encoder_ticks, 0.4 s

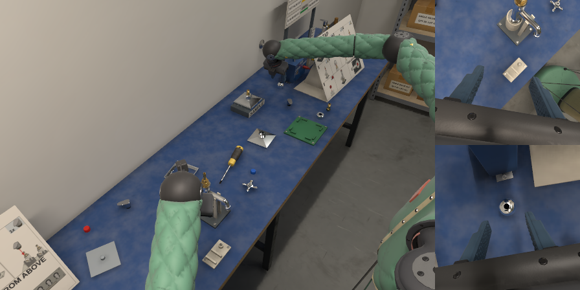R joints 88 59 -99 77 -113 88 -69, 867 -665 76, -1 -43 -90, -100 1 0, 53. L joints 66 73 -54 132 93 -79 -1, 602 294 254, 23 -35 -91, -84 -54 0, 70. Torso joints 648. Base. Camera 232 652 965, 45 -57 -68, -80 -60 -3
3047,2719,927,2919,761,3049,1264,53,2796,2880,1439,3545,3110,1146,2041,70,648,0,0,2048

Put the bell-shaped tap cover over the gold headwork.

3027,2718,923,2903,752,3024,1261,53,2796,2880,1439,3545,3110,1146,2041,70,648,0,0,2048
